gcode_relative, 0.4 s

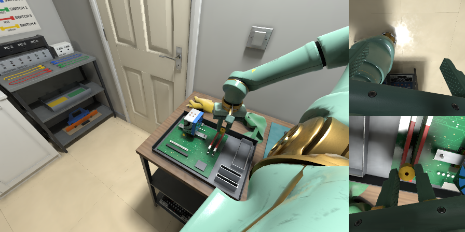R 288 -489 107, 0 0 -100, 76 65 0, 24. L 221 520 218, 1 0 -100, 100 0 1, 110. Base. Head -43 43. Camera 124 -57 567, 53 -50 -68, -68 -73 0

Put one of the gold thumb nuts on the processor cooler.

T1 G91 G1 X20.9 Y15.1 Z-0.6 A0.0 B0.1 C16.1 S0.0
